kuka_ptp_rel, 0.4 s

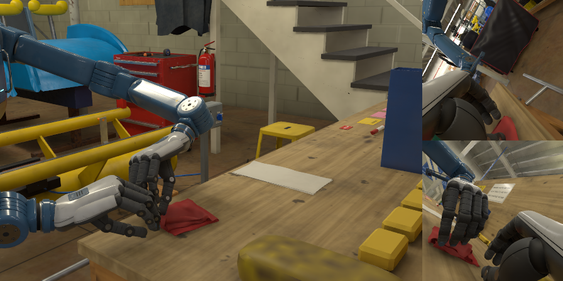R joints -30 99 -21 115 -82 -47 164, 628 -503 905, 71 20 -67, 65 17 74, 12, tips 21 50 177, 30 83 178, 6 83 178, -18 84 173, -39 87 155. L joints 71 -13 -83 44 -54 73 69, 639 -384 890, -3 -45 -89, 84 47 -27, 26, tips 20 -36 176, 30 -83 178, 6 -84 178, -18 -84 173, -39 -88 155. Torso joints 380. Camera 681 -1382 1345, 10 96 -28, 99 -11 -1

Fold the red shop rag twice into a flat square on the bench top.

R: GRIP(12.0)
L: PTP_REL {A1 0.36, A2 0.16, A3 0.12, A4 0.43, A5 0.10, A6 0.05, A7 0.45}
L: GRIP(26.8)
